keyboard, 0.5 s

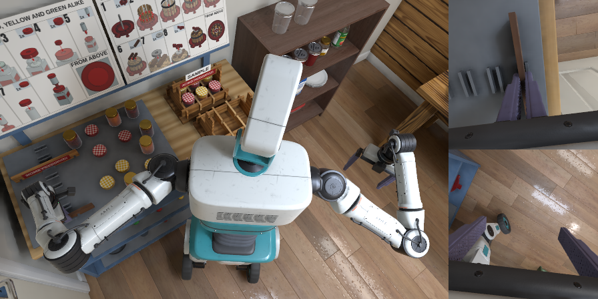R 620 1047 476, 0 100 0, 84 0 -54, 128. L -514 1198 332, 0 100 -1, 53 0 -85, 8. Base. Camera 2054, 7 88 48, 100 -8 0

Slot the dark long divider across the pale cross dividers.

L> a2 r29 w3 x8
